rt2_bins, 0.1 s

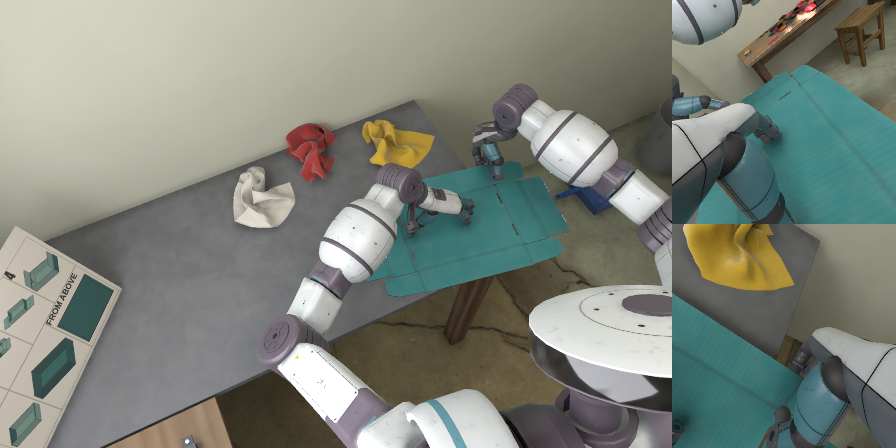R 798 -270 769, -52 1 -85, 85 -2 -52, 25, tips 24 28 133, 24 92 136, 8 54 92. L 693 -81 757, 1 -2 -100, 3 100 -2, 119, tips 22 19 148, 30 -133 151, 7 -139 150. Base. Camera 47 354 2007, 51 -12 -85, -29 -96 -4

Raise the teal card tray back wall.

0 128 128 128 128 128 128 209 128 128 128 128 127 128 128 128 128 128 128 128 128 128 128 0 128 128 128 128 128 128 128 128 128 128 128 128
